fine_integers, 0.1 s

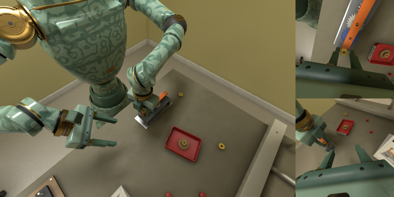R 484 -224 175, 51 58 -64, 75 -66 0, 66. L 471 -68 89, 1 0 -100, 98 20 1, 32. Base. Camera 677 -265 588, -39 42 -82, 73 68 0
48395,-22387,17518,-23312,-10650,-10998,6585,47133,-6757,8858,19864,24265,120,3166,0,0,0

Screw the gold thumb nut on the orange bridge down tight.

48395,-22380,17519,-23313,-10651,-11000,6585,47107,-6769,8927,17313,26070,213,3158,15,-5,-1
